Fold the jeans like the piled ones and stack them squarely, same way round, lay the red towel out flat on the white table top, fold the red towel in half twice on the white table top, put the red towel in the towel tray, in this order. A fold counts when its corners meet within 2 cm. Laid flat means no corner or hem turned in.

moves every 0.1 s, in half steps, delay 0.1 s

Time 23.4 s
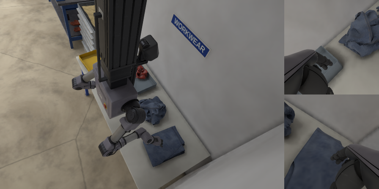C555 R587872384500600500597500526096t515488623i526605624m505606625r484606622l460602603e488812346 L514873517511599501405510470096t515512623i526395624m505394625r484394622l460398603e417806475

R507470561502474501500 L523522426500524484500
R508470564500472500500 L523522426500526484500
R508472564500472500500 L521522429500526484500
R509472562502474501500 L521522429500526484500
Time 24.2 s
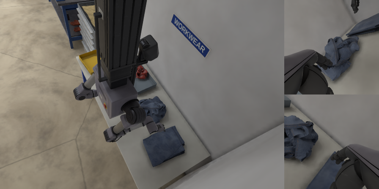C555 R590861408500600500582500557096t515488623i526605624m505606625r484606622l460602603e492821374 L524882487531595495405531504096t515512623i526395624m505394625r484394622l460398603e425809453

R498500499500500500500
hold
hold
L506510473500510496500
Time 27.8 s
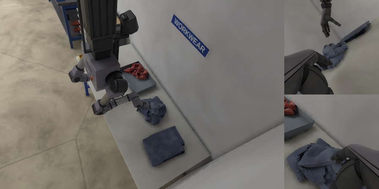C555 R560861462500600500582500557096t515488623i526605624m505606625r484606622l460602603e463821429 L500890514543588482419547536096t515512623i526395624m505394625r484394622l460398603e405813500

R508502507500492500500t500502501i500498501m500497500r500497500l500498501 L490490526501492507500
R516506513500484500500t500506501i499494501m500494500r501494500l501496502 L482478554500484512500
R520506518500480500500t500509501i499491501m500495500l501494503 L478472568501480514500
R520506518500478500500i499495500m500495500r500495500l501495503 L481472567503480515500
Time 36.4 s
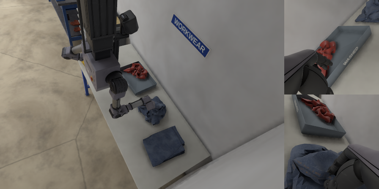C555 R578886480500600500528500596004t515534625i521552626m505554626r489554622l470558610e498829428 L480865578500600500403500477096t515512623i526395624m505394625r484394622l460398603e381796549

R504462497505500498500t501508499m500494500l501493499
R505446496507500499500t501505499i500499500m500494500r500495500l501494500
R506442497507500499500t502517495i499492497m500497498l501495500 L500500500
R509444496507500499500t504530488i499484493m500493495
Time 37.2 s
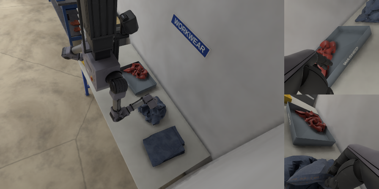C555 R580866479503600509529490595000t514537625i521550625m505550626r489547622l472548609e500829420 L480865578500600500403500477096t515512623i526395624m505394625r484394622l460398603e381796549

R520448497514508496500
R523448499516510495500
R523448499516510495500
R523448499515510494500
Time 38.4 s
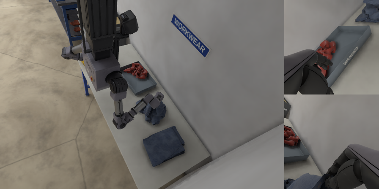C555 R591840479515594531542465584000t514537625i521550625m505551626r489547622l472548609e508824403 L480865578500600500403500477096t515512623i526395624m505394625r484394622l460398603e381796549

hold
hold
R501500498
hold
hold
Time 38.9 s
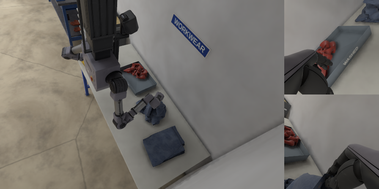C555 R591840479515594531542465584000t514537625i521550625m505551626r489547622l472548609e508824403 L480865578500600500403500477096t515512623i526395624m505394625r484394622l460398603e381796549

hold
hold
R502494501 L500494500
R502484501e500484500 L500484500e501484498
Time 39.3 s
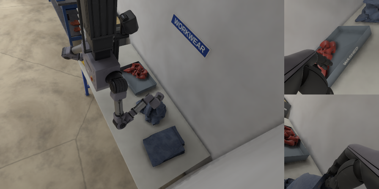C555 R591840479515594531542465584000t514537625i521550625m505551626r489547622l472548609e508824403 L480865578500600500403500477096t515512623i526395624m505394625r484394622l460398603e381796549

R500470500e499468502 L500470500e502470497
R500458500e498458499 L500458500e501458498
R500448500e503456499 L500448500e498450508
R500444500e504454497 L500444500e496446511
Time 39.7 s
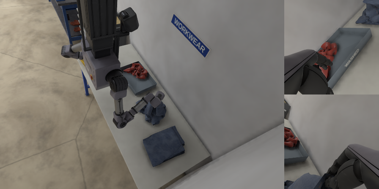C555 R591835479515594531542465584000t514537625i521550625m505551626r489547622l472548609e508819403 L480859578500600500403500477096t515512623i526395624m505394625r484394622l460398603e381790549

R500452500e501456498 L500454500e500454504
R500456500e500456500 L500458500e501458498
R500456500e500456500 L500458500e501458498
R500456500e500458500 L500456500e500458500
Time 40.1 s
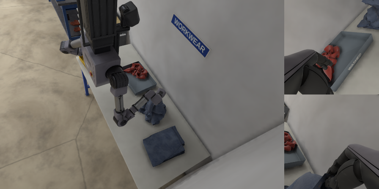C555 R591824479515594531542465584000t514537625i521550625m505551626r489547622l472548609e508809403 L480849578500600500403500477096t515512623i526395624m505394625r484394622l460398603e381780551

R500458500e500458500 L500458500e500458500
R500458500e500458500 L500458500e500460500
R500458500e500458500 L500460500e501460498
R500456500e500458500 L500458500e500458500
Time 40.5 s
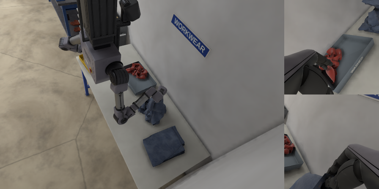C555 R591815479515594531542465584000t514537625i521550625m505551626r489547622l472548609e508800403 L480839578500600500403500477096t515512623i526395624m505394625r484394622l460398603e381770551

R500458500e500458500 L500458500e500458500
R500458500e500458500 L502458501e500458500
R500458500e500458500 L500458500e501460498
R500462500e497458501 L500462500e502464492
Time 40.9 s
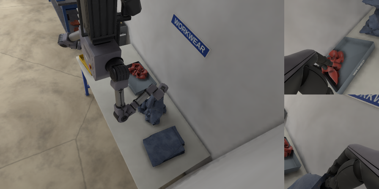C555 R591806479515594531542465584000t514537625i521550625m505551626r489547622l472548609e508792403 L480831578500600500403500477096t515512623i526395624m505394625r484394622l460398603e381762551

R500472500e495460502 L500472500e506472485
R500486500
hold
hold
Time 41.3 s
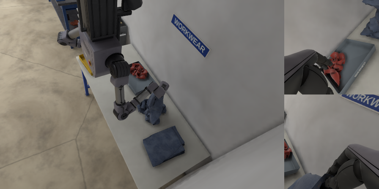C555 R591800479515594531542465584000t514537625i521550625m505551626r489547622l472548609e508784403 L480825578500600500403500477096t515512623i526395624m505394625r484394622l460398603e381756549

hold
hold
hold
hold
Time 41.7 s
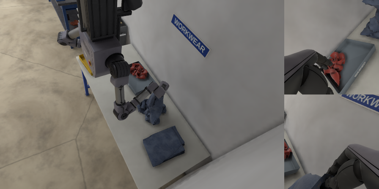C555 R591800479515594531542465584000t514537625i521550625m505551626r489547622l472548609e508784403 L480825578500600500403500477096t515512623i526395624m505394625r484394622l460398603e381756549

R503498502 B499499500
R505500503 B498499500
R505500503 B496500500
R507498504 B495501500
R509498505 B495500500
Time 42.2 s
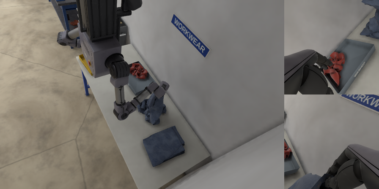C555 R592800479515594531542465584000t514537625i521550625m505551626r489547622l472548609e508785403 L479825577500600500403500477096t515512623i526395624m505394625r484394622l460398603e381756548

R510500506 B494500500
R515500506 B493500500
R514498508 B491500500
R516498509 B491500500
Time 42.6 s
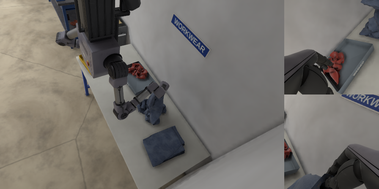C555 R592800479515594531542465584000t514537625i521550625m505551626r489547622l472548609e507785404 L477825576500600500403500477096t515512623i526395624m505394625r484394622l460398603e378756547

R517498510 B490500500
R519498511 B489500500
R521498512 B488500500
R521500512 B487500500
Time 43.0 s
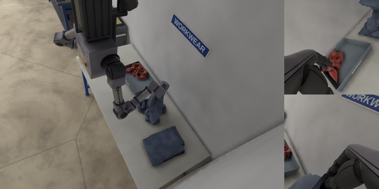C555 R592800479515594531542465584000t514537625i521550625m505551626r489547622l472548609e507786406 L473825574500600500403500477096t515512623i526395624m505394625r484394622l460398603e375756545

R524498514 B486500500
R524498514 B486500500
R526498515 B486500500
R528498516 B485500500
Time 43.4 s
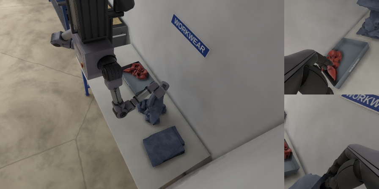C555 R591800479515594531542465584000t514537625i521550625m505551626r489547622l472548609e506786408 L468825571500600500403500477096t515512623i526395624m505394625r484394622l460398603e370756543

R528498516 B484500500
R528500516 B483500500
R530500516 B483500500
R530498516 B483500500
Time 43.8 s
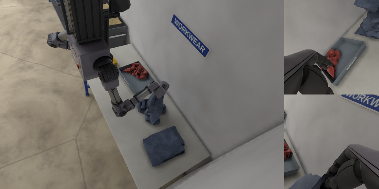C555 R592800479515594531542465584000t514537625i521550625m505551626r489547622l472548609e505786410 L462825568500600500403500477096t515512623i526395624m505394625r484394622l460398603e364756539

R530498516 B483500500
R530498516 B482500500
R531498517 B482500500
R531498517 B482500500
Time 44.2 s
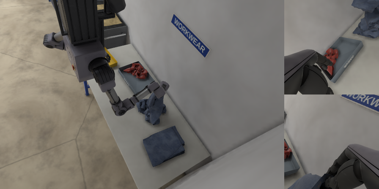C555 R592800479515594531542465584000t514537625i521550625m505551626r489547622l472548609e504784412 L455825564500600500403500477096t515512623i526395624m505394625r484394622l460398603e356756535

R530500516 B483500500
R531498517 B483500501
R530498516 B482500501
R530498517 B482500500
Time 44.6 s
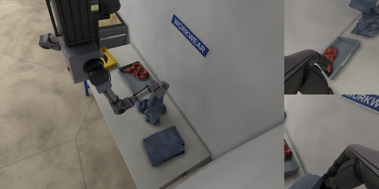C555 R592800479515594531542465584000t514537625i521550625m505551626r489547622l472548609e503783414 L449825561500600500403500477096t515512623i526395624m505394625r484394622l460398603e351756532

R530498517 B482500500
R530498517 B483500500
R530498517 B483500500
R530498517 B484500500
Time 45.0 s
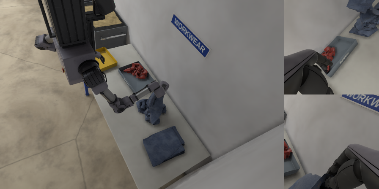C555 R591800479515594531542465584000t514537625i521550625m505551626r489547622l472548609e502780415 L443825558500600500403500477096t515512623i526395624m505394625r484394622l460398603e344756529

R528498516 B484500500
R526498515 B485500500
R525500512 B485500500
R524500514 B486500500
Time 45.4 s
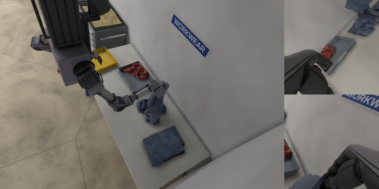C555 R591800479515594531542465584000t514537625i521550625m505551626r489547622l472548609e501777416 L437825554500600500403500477096t515512623i526395624m505394625r484394622l460398603e339756526

R523498513 B487500500
R524496514 B487500500
R521498512 B487500500
R517500510 B489500500
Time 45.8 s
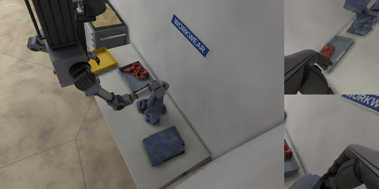C555 R592800479515594531542465584000t514537625i521550625m505551626r489547622l472548609e500774416 L432825552500600500403500477096t515512623i526395624m505394625r484394622l460398603e333756523

R517498510 B490500500
R517498510 B491500500
R514500508 B491500500
R514498508 B492500500
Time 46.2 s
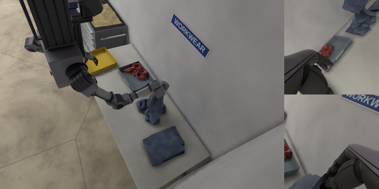C555 R591800479515594531542465584000t514537625i521550625m505551626r489547622l472548609e500771417 L428825549500600500403500477096t515512623i526395624m505394625r484394622l460398603e330756521

R512498507 B494500500
R510498506 B495500500
R509498505 B496500500
B496500500
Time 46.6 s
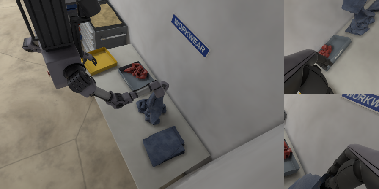C555 R591800479515594531542465584000t514537625i521550625m505551626r489547622l472548609e499769417 L426825548500600500403500477096t515512623i526395624m505394625r484394622l460398603e327756519

R503498502
hold
hold
hold
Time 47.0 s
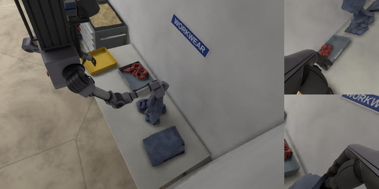C555 R591800479515594531542465584000t514537625i521550625m505551626r489547622l472548609e499768417 L425825548500600500403500477096t515512623i526395624m505394625r484394622l460398603e326756519

R500500500
hold
hold
hold
R496468495506502497500
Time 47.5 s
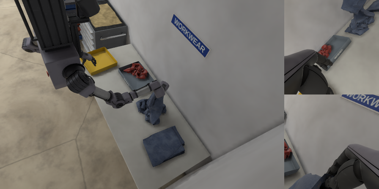C555 R591800479515594531542465584000t514537625i521550625m505551626r489547622l472548609e499768417 L425825548500600500403500477096t515512623i526395624m505394625r484394622l460398603e326756519

R491436491513502493500
R489422487516502493500
R491422488516502493500
R488422489516502493500
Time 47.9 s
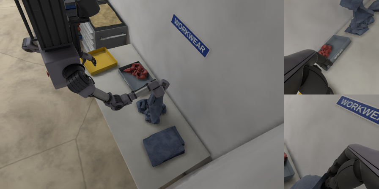C555 R590788477520590539541457580000t514537625i521550625m505551626r489547622l472548609e497771412 L425825548500600500403500477096t515512623i526395624m505394625r484394622l460398603e326756519

R489420487516502493500
R488422489516502493500
R490422490517502491500
R490422490517502491500
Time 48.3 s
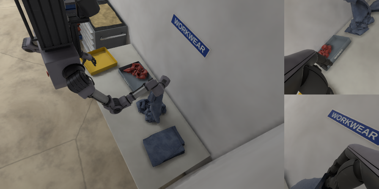C555 R588773475525585547540447575000t514538625i521550625m505551626r489547622l472548609e496772408 L425825548500600500403500477096t515512623i526395624m505394625r484394622l460398603e326756519

R490424490516502493500
R491422491515502494500
R492420493513502493500
R497420496511502492500
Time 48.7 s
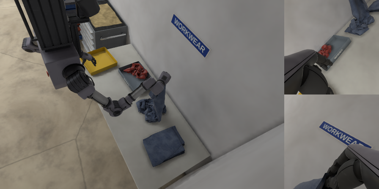C555 R586757474530578555538437568000t513538625i521550625m505551626r489547622l472548609e497772403 L425825548500600500403500477096t515512623i526395624m505394625r484394622l460398603e326756519

R498420499511500492500
R501422498510500494500
R501420498510500494500
R501420498510502494500
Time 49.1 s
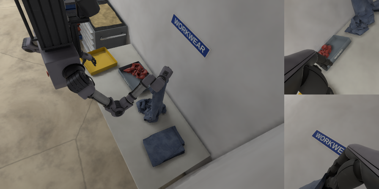C555 R585740473534572561535430563000t513538625i521550625m505551626r489547622l472548609e501769402 L425825548500600500403500477096t515512623i526395624m505394625r484394622l460398603e326756519

R498420499510502494500
R498420499510500494500
R499420497510500494500
R501420498510500494500
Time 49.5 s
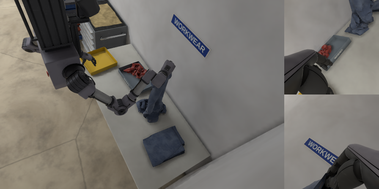C555 R585723473538566565533425557000t513538625i521550625m505551626r489547622l472548609e506765403 L425825548500600500403500477096t515512623i526395624m505394625r484394622l460398603e326756519

R501420498510502494500
R500422500510502494500
R498420499510502494500
R498418499510500494500
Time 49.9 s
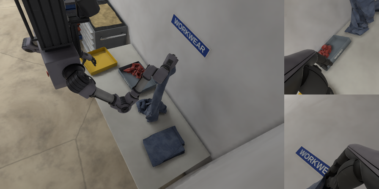C555 R585707473541560569530420551000t513538625i521550625m505551626r489547622l472548609e511759405 L425825548500600500403500477096t515512623i526395624m505394625r484394622l460398603e326756519

R498418499510500494500
R501418498510502494500
R500420500510502494500
R500418500509502491500
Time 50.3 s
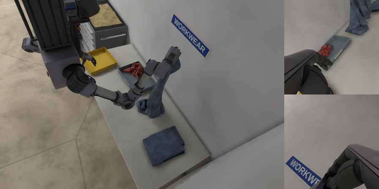C555 R585690473543553573528415545000t513538625i521550625m505551626r489547622l472548609e516752408 L425825548500600500403500477096t515512623i526395624m505394625r484394622l460398603e326756519

R500424500508500493500
R500450500506500497500
hold
R498498499
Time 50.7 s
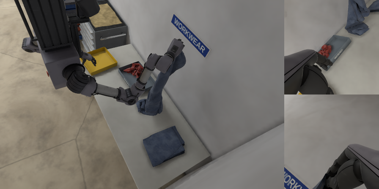C555 R585675473545547576524412540000t513538625i521550625m505551626r489547622l472548609e520744412 L425825548500600500403500477096t515512623i526395624m505394625r484394622l460398603e326756519

hold
E500499
E488486
E465460
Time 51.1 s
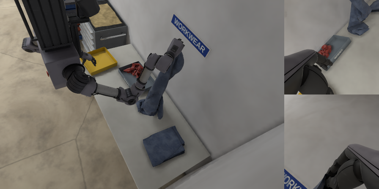C555 R585675473545547576525412540000t513538625i521550625m505551626r489547622l472548609e520745412 L425825548500600500403500477096t515512623i526395624m505394625r484394622l460398603e326756519

E440431
E426415
E433423
E455449
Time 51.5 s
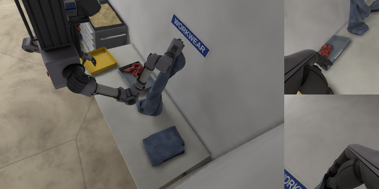C555 R585675473545547576524412540000t513538625i521549625m505551626r489547622l472548609e520745412 L425825548500600500403500477096t515512623i526395624m505394625r484394622l460398603e326756519

hold
hold
hold
hold
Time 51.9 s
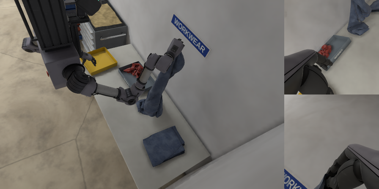C555 R585675473545547576524412540000t513538625i521550625m505551626r489547622l472548609e520745412 L425825548500600500403500477096t515512623i526395624m505394625r484394622l460398603e326756519

hold
hold
hold
hold
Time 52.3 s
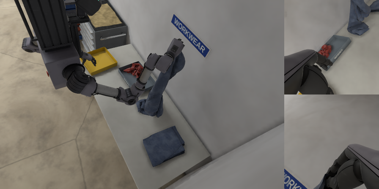C555 R585675473545547576524412540000t513538625i521549625m505551626r489547622l472548609e520745412 L425825548500600500403500477096t515512623i526395624m505394625r484394622l460398603e326756519

hold
hold
hold
hold
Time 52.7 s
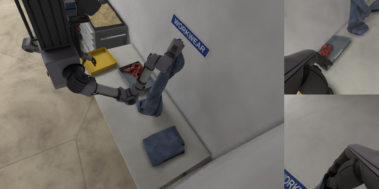C555 R585675473545547576524412540000t513538625i521550625m505551626r489547622l472548609e520745412 L425825548500600500403500477096t515512623i526395624m505394625r484394622l460398603e326756519

hold
hold
hold
hold
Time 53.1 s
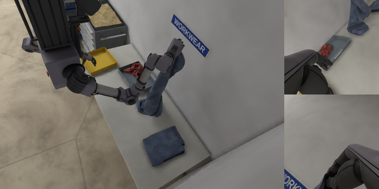C555 R585675473545547576524412540000t513538625i521549625m505551626r489547622l472548609e520745412 L425825548500600500403500477096t515512623i526395624m505394625r484394622l460398603e326756519

hold
hold
hold
hold
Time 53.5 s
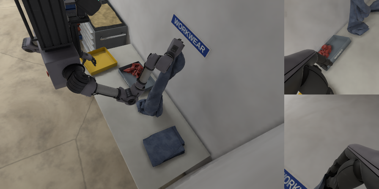C555 R585675473545547576524412540000t513538625i521549625m505551626r489547622l472548609e520745412 L425825548500600500403500477096t515512623i526395624m505394625r484394622l460398603e326756519

hold
hold
hold
hold
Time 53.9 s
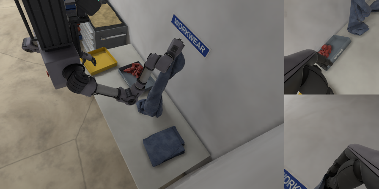C555 R585675473545547576524412540000t513538625i521549625m505551626r489547622l472548609e520745412 L425825548500600500403500477096t515512623i526395624m505394625r484394622l460398603e326756519

hold
hold
hold
hold
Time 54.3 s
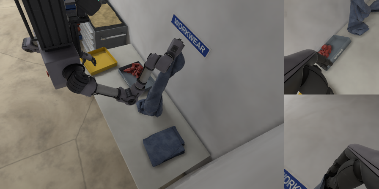C555 R585675473545547576524412540000t513538625i521549625m505551626r489547622l472548609e520745412 L425825548500600500403500477096t515512623i526395624m505394625r484394622l460398603e326756519

hold
hold
hold
hold
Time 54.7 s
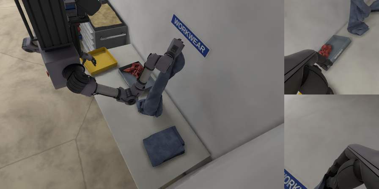C555 R585675473545547576524412540000t513538625i521549625m505551626r489547622l472548609e520745412 L425825548500600500403500477096t515512623i526395624m505394625r484394622l460398603e326756519

hold
hold
hold
hold
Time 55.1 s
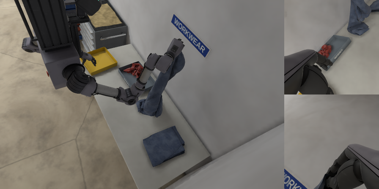C555 R585675473545547576524412540000t513538625i521549625m505551626r489547622l472548609e520745412 L425825548500600500403500477096t515512623i526395624m505394625r484394622l460398603e326756519

hold
hold
hold
hold
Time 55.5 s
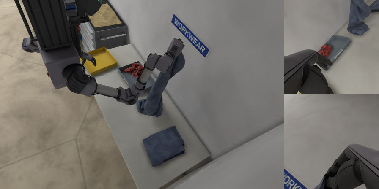C555 R585675473545547576524412540000t513538625i521549625m505551626r489547622l472548609e520745412 L425825548500600500403500477096t515512623i526395624m505394625r484394622l460398603e326756519

hold
hold
hold
hold
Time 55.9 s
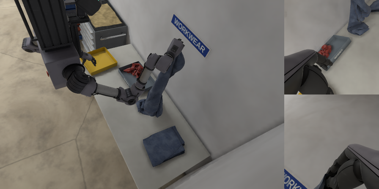C555 R585675473545547576524412540000t513538625i521549625m505551626r489547622l472548609e520745412 L425825548500600500403500477096t515512623i526395624m505394625r484394622l460398603e326756519

hold
hold
hold
hold
